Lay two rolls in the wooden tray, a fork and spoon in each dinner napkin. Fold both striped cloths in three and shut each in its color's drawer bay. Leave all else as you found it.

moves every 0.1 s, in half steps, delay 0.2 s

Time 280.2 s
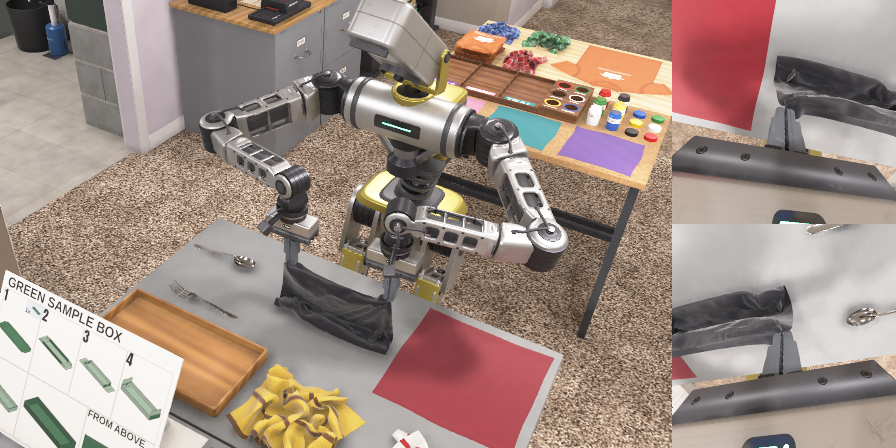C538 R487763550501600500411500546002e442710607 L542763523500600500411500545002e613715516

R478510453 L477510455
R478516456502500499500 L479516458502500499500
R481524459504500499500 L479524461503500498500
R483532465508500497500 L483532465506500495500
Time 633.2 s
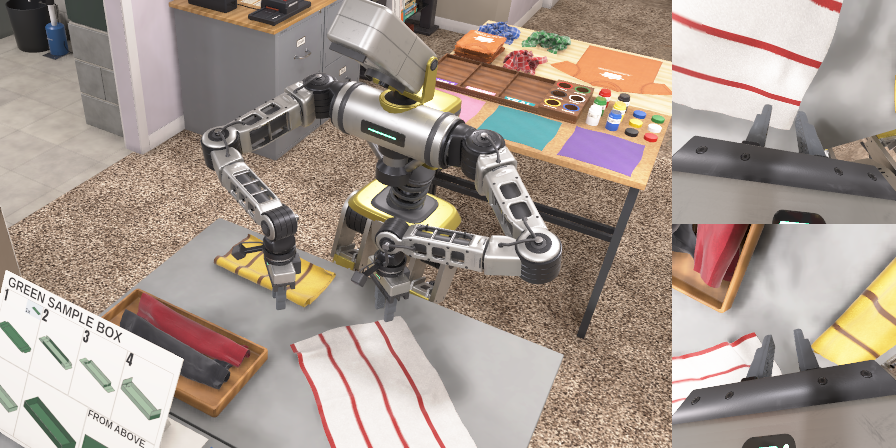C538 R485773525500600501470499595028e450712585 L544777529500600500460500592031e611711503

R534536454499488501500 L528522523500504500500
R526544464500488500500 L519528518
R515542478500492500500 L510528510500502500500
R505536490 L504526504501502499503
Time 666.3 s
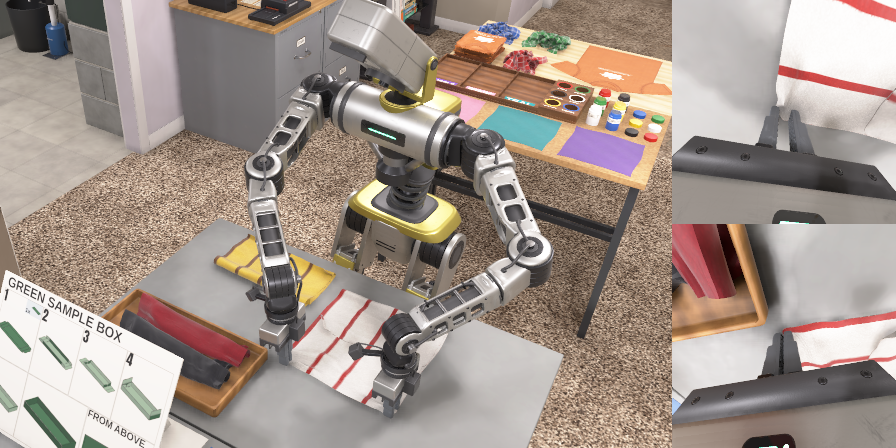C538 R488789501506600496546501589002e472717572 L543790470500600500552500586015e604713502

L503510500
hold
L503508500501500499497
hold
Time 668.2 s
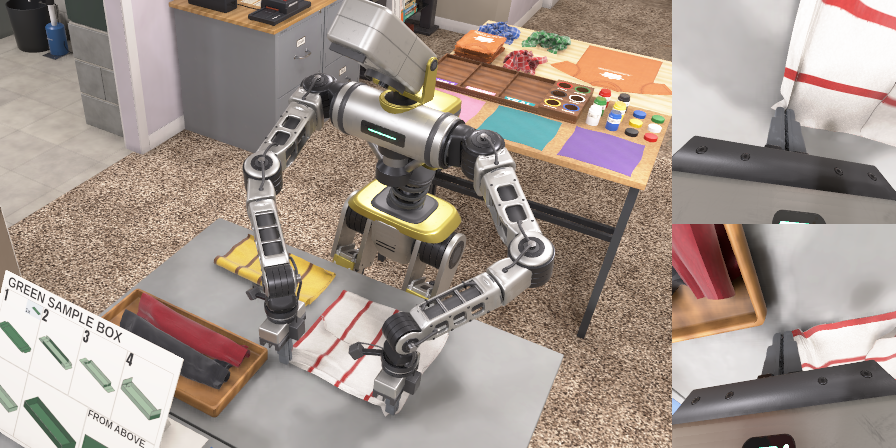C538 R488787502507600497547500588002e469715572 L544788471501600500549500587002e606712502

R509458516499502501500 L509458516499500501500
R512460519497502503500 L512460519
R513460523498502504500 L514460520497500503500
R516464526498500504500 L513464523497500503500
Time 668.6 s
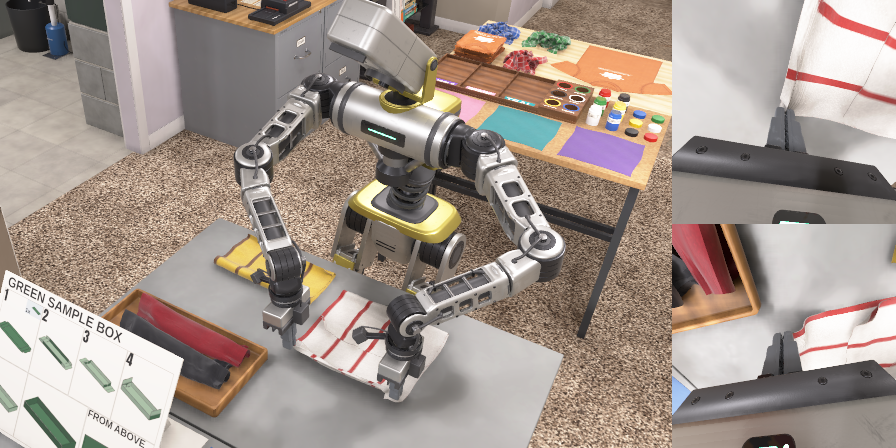C538 R490778505505600496549501587002e463709574 L545778474500600499548501587002e611708502

R516468526497500503500 L515468524496502501500
R516470529497502503500 L515470527
R519472532498502504500 L515472527499502501500
R520476533500502503500 L518476530499502501500
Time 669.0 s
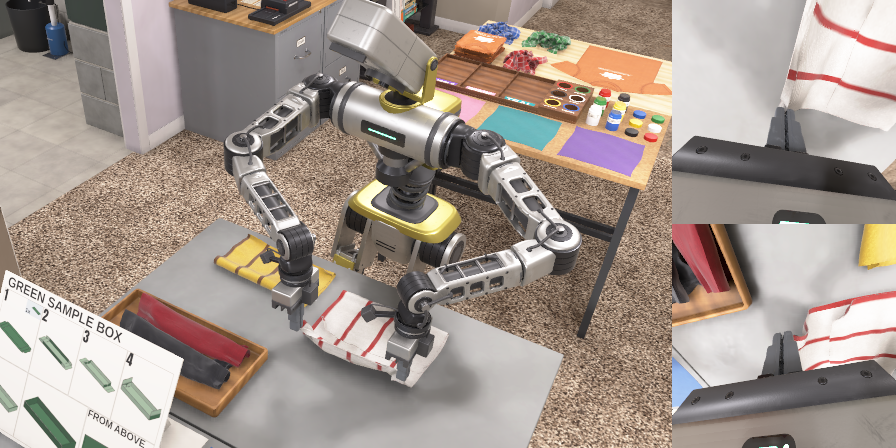C538 R494770510502600494550504587002e458704577 L549770479498600496549504587002e618705504

R522480535500502503500 L522480532499502501500
R524486537 L522486535499502501500
R526490539501502501500 L523490536
R524494540 L523494536
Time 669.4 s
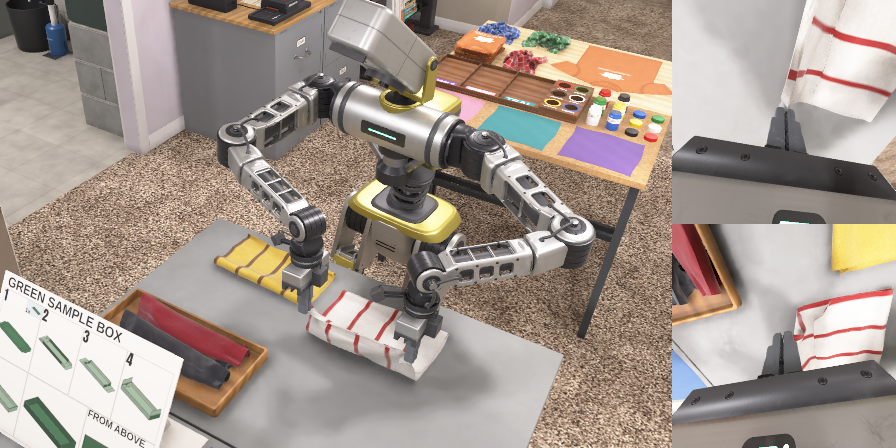C538 R499765518499600493551507586002e455701579 L553765486497600494550506586002e625704507

R524496540501502501500 L523496536501502499500
R524498540 L523498536
R524500540501502501500 L522500537500502500500
R523506539503502500500 L522506537500502500500
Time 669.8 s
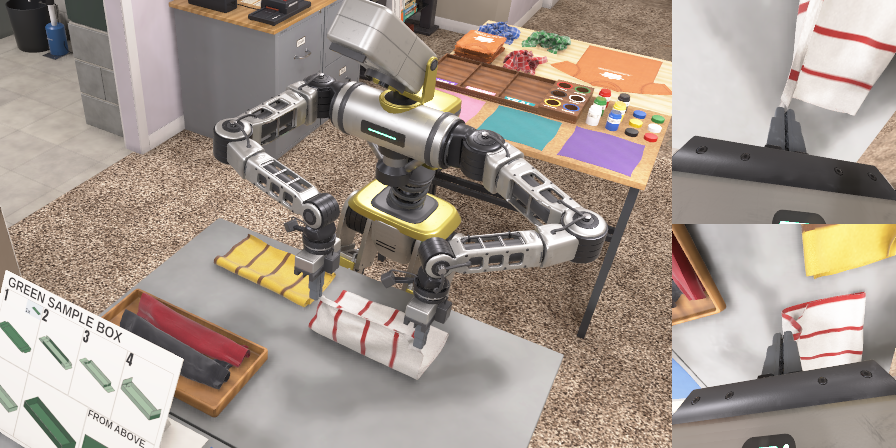C538 R504763527498600493552507585002e453700580 L558764494497600494551506586002e631703510

R524514537503502500500 L522514535501502499500
R523520536504502499500 L520522533504502499500
R522524535506500500500 L519526532506502497500
R520528533506500500500 L520528530
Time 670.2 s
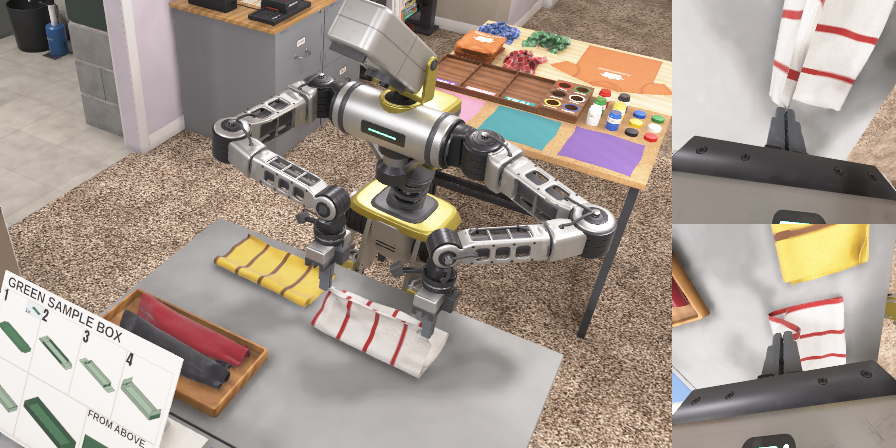C538 R510765536498600495553506585002e453701581 L563766502497600495552506585002e636703514

R522530532504502499500 L519528529503502497500
R519532529503502497500 L518530527504502499500
R518536527503502497500 L516534526504500499500
R516536526503502497500 L515538524503500497500
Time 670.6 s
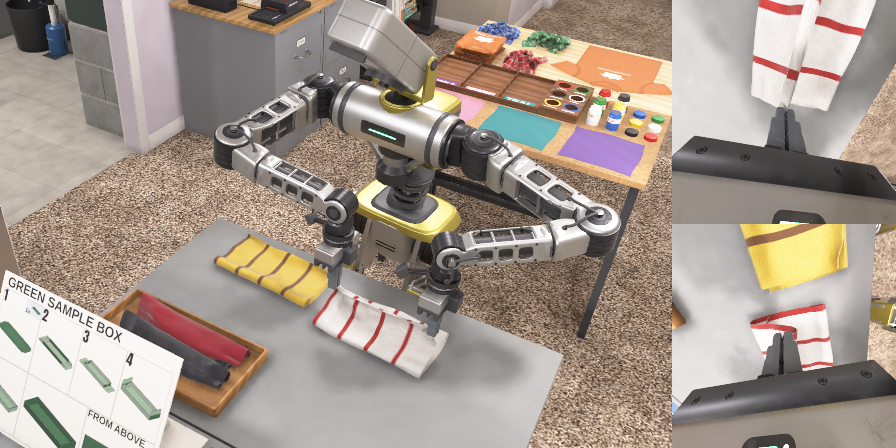C538 R514771543498600498554502584002e454705580 L567772509499600498554502584002e638704516

R515538524504500499500 L513538523503502497500e499498499
R514540520504500499500 L513540523506502497500e496502498
R514538517504500496500 L512538519
R511532514504500496500 L511534514503500497500
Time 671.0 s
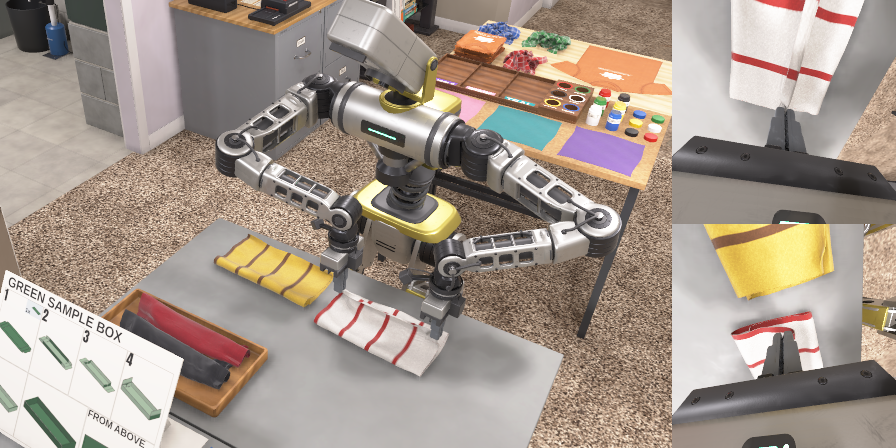C538 R518780548500600501554499584002e455711580 L570780514501600501554499584002e639705516

R507524510 L505524509503500497500
R503512506 L503512503
L501504501
hold
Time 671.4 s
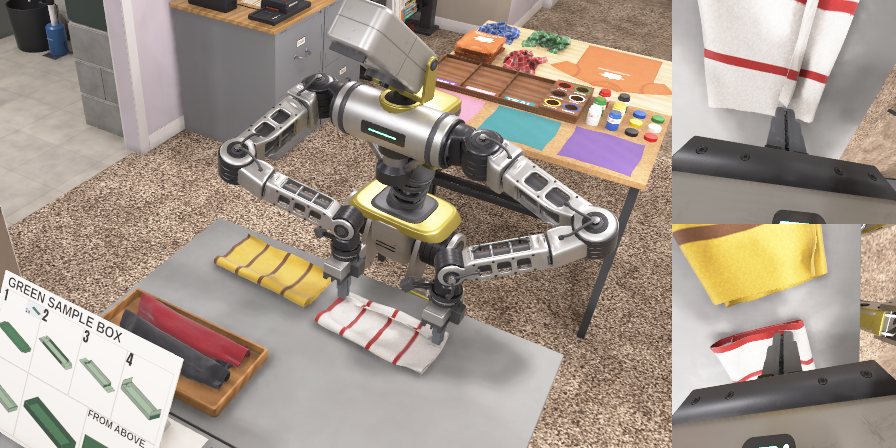C538 R520786551502600504554496584002e456714580 L572787517502600503554496584002e638707516

hold
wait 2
R500502500 L501500501
R501502501 L504500504
R503502506 L505500509
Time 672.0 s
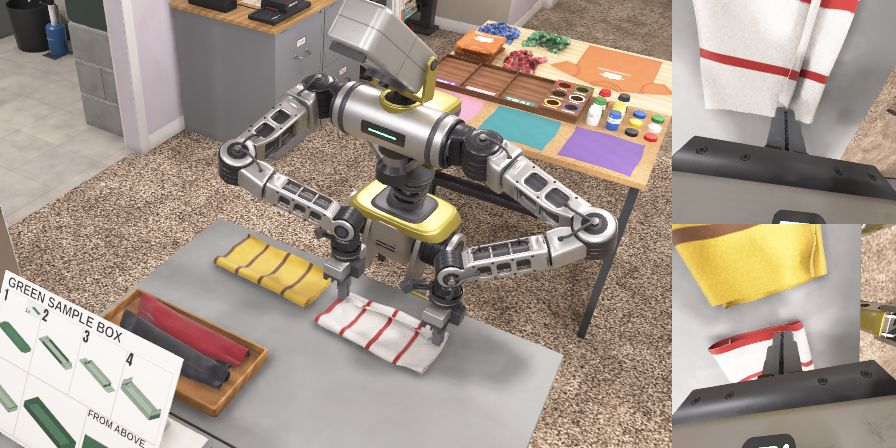C538 R519786551502600503554496584002e456714581 L572787517502600503554496584002e638706516

R504502507 L505500511
L507500510
R503502503 L504500507
hold
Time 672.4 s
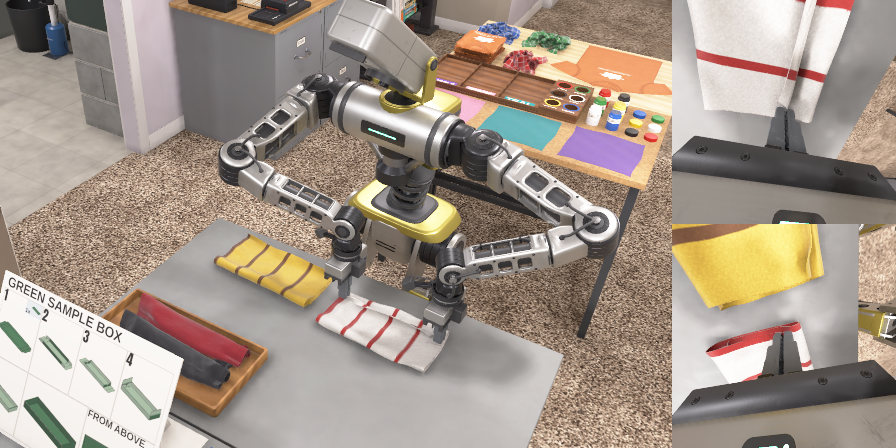C538 R520786552502600503555496584002e456714581 L573787519502600503554496584002e640706517

L501502501
hold
hold
hold
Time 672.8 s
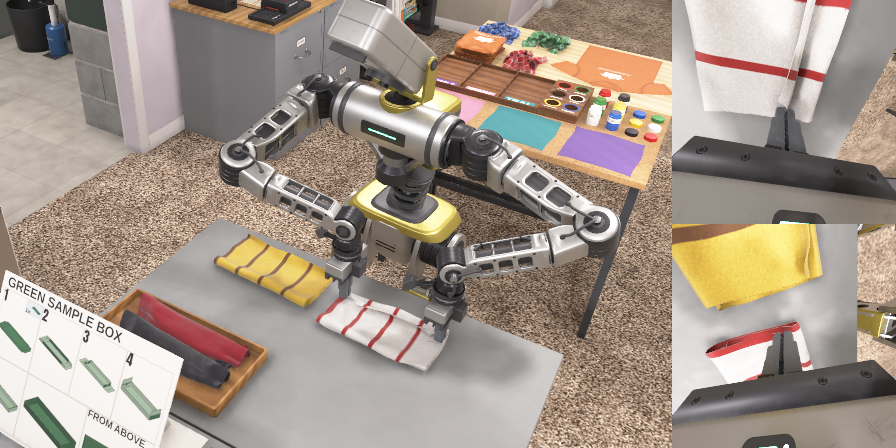C538 R520787552502600503554496584002e456715581 L574787519502600503554496584002e640706517

R500500500500500500504 L500500500500500500514
L500500500500500500504
R500500500500500500505 L501500501500500500496
R501500501
R501500504500500500506 L503500503500500500504
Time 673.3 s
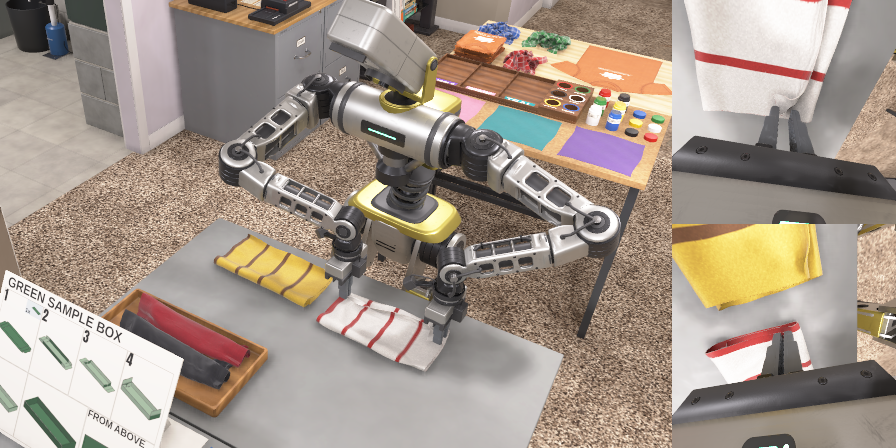C538 R520787552502600503554496584007e456715581 L574787519502600503554496584002e640706517

R501500504 L501500504
R501500504 L501500504500500500503
hold
L501500501
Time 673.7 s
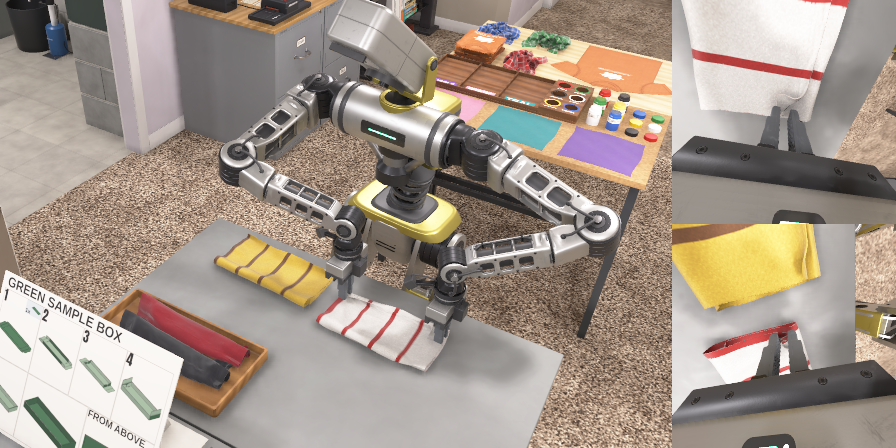C538 R521787553502600503554496584013e456715581 L574787520502600503554496584015e640706517

hold
R501500501500500500505
hold
R500500500500500500497
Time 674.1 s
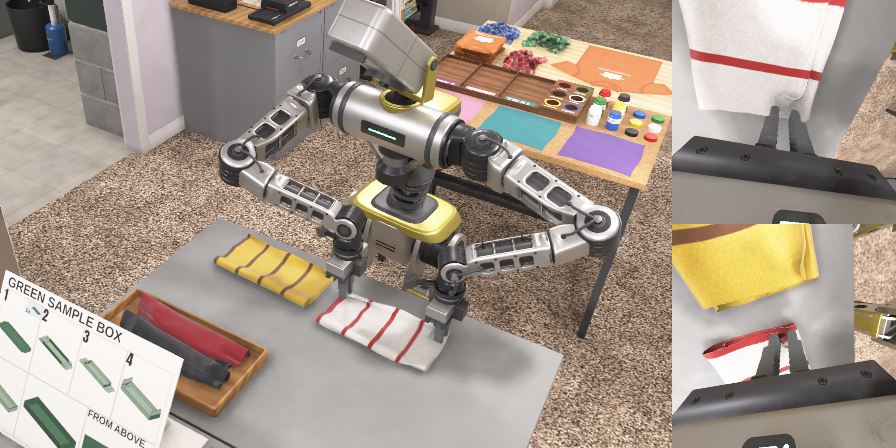C538 R521787553502600503554496584018e456715581 L574787520502600503554496584015e640706518

hold
hold
R500486503 L503484503500500500504
R500468508500500500506 L507466504500500500506
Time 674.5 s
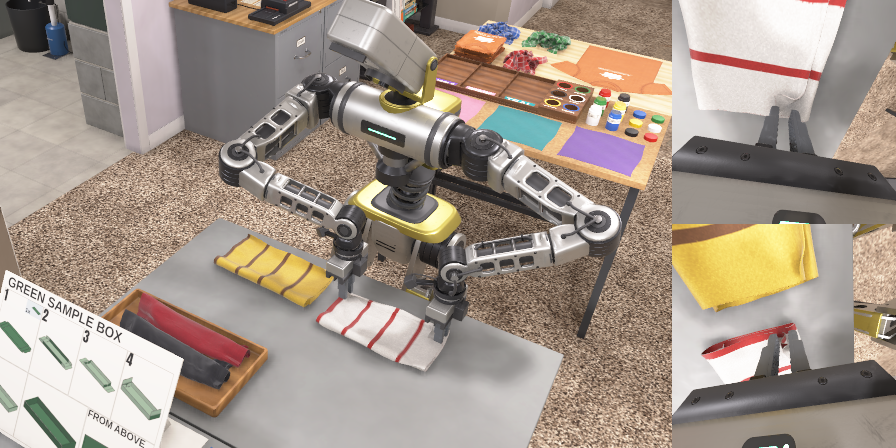C538 R521787553502600503554496584015e456715581 L574787520502600503554496584015e640706518

R495450518 L508452503
R487442526500500500504 L508446500501500499503
R469448534 L507454496
R456462541499500501500 L503466494504500499503
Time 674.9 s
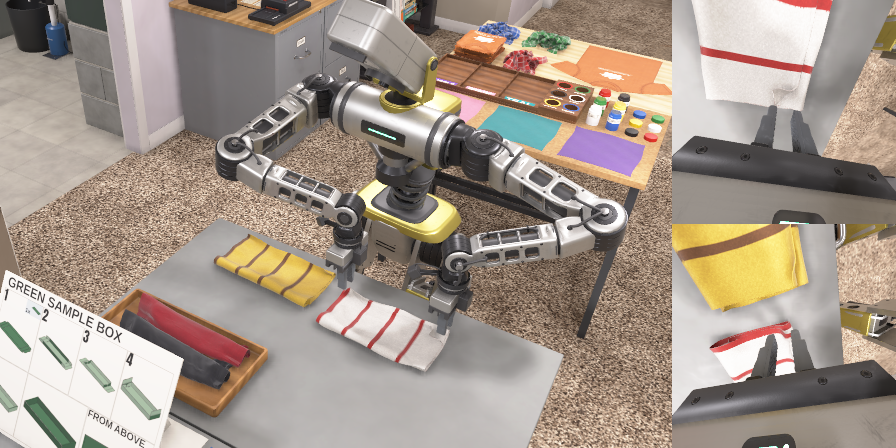C538 R519777557502600503555496584025e452709582 L576777521503600503554496584024e644703521

R448474544 L502476493506500497500
R442480544499500501504 L499482490506500497500
R441488542 L496488490
R442492541499500501500e456478564 L493492490503500497503
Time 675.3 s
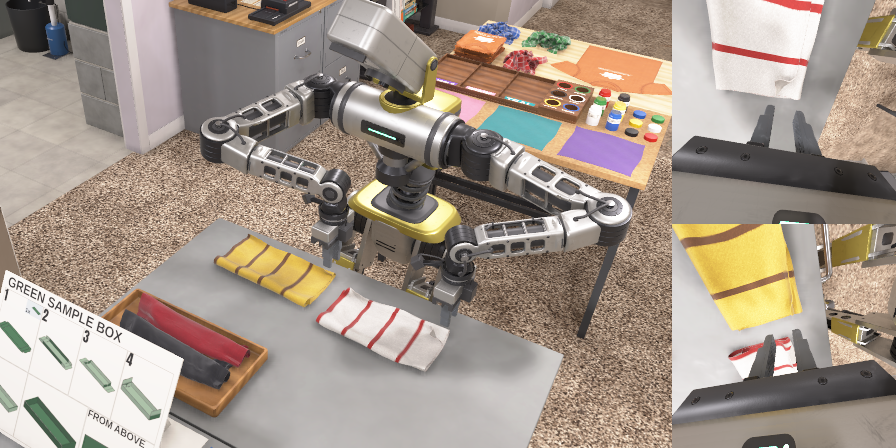C538 R508770567501600501555498584029e442704593 L576771519504600507554492584027e645702521

R452496534e469484554 L496496490503498497500
R467498523500500503500 L497500491503498497500
R483500514 L499502496501500499500
R493502504500500500504
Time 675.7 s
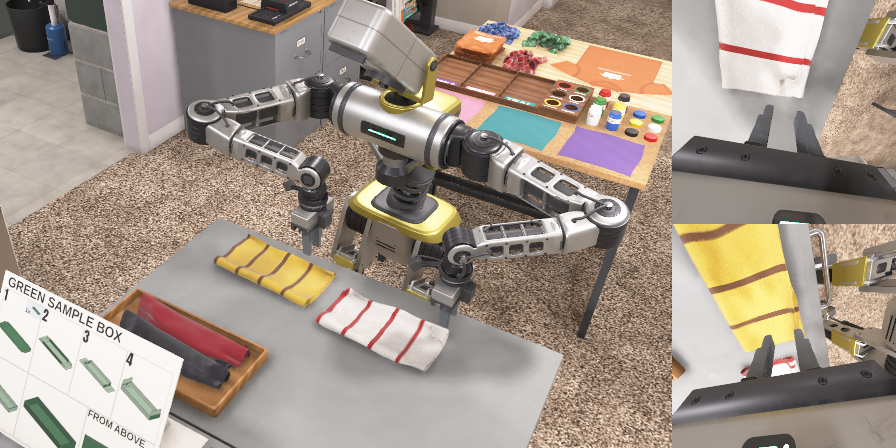C538 R498769574500600500555500584029e434701605 L575770517505599509553490584030e643702519

R499500499
hold
R500500500501500501497
R500500500
